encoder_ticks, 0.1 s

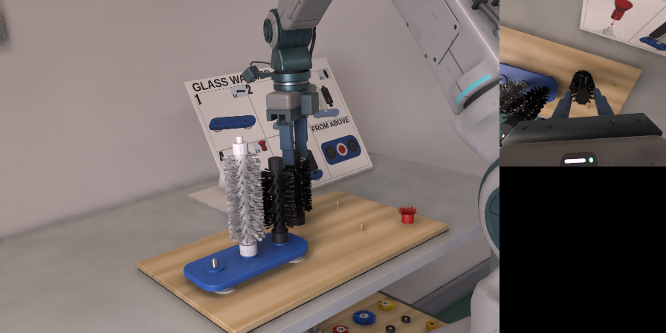R joints 2 38 -6 84 4 59 -43, 637 -53 147, 0 0 -100, 56 -83 0, 42. Torso joints 512. Camera -234 418 434, 88 -38 -29, -42 -91 -7
2066,2476,1983,3002,2095,2719,1563,42,512

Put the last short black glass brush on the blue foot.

2066,2476,1983,3003,2095,2718,1563,42,512
